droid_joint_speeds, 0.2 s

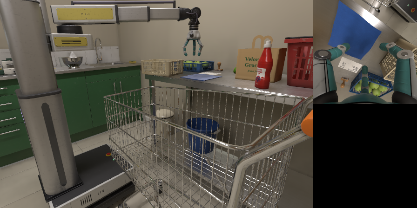R joints 34 168 168 0 -90 -124, 696 -431 1062, 0 0 -100, 0 100 0, 80, tips 0 -48 146, 42 24 146, -42 24 146. Torso joints 829. Camera -302 -1211 1112, 61 73 -31, 76 -65 -3

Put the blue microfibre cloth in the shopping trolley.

[0.00, 0.000, 0.000, 0.00, 0.00, 0.00, 0.43, 0.000, 0.000, 0.000, 0.000, 0.000, 0.000, 0.000, 0.000, 0.000, -0.100]
